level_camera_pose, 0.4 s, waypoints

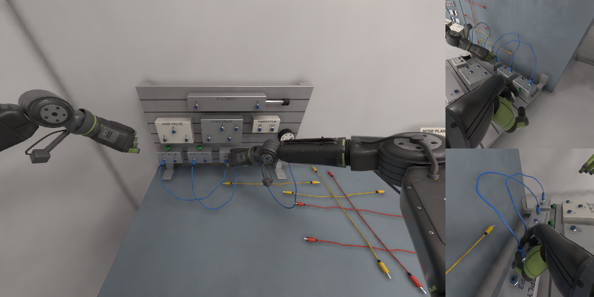R 62 470 504, 2 74 67, -100 7 -5, 1, tips 20 34 105, 19 56 107, 7 45 63, -10 43 56, -22 42 51. L -338 302 422, -30 61 73, -87 -50 6, 13, tips 17 -27 107, 17 -67 108, 6 -43 74, -10 -41 66, -21 -39 60. Base. Head 0 37. Camera 1446, 0 60 80, 100 0 0
R516617376502574567400507495001t500500500i500500500m500500500r500500500l500500500 L416575355470561573413450506013t500500500i500500500m500500500r500500500l500500500 B500500500 E500500

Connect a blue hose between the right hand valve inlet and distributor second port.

R516617378502574567400507496000t501517491i503484489r500500499l501500500 L416576356470561573413450506013i499500500
